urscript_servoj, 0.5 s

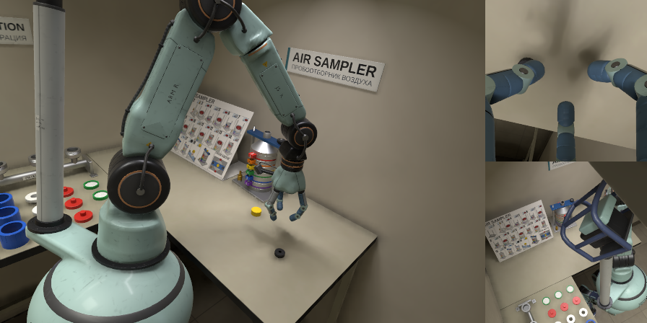R joints 43 10 127 13 36 -24, 255 -249 103, 1 0 -100, 88 -47 1, 45, tips 0 -31 147, 26 15 146, -26 15 147. Torso joints 202. Base. Camera -434 -408 586, 82 36 -43, 44 -89 10
servoj([0.7460, 0.1686, 2.2091, 0.2188, 0.6365, -0.4197])
rq_move(174)
set_thumb([0.000, -0.031, 0.147])
set_index([0.026, 0.015, 0.146])
set_middle([-0.026, 0.015, 0.147])
set_torso([0.202])
set_base([0.000, 0.000, 0.0000])

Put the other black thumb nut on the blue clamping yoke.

servoj([0.8754, 0.2588, 2.2985, 0.3083, 0.4857, -0.9605])
set_index([0.026, 0.016, 0.146])
set_middle([-0.026, 0.015, 0.146])
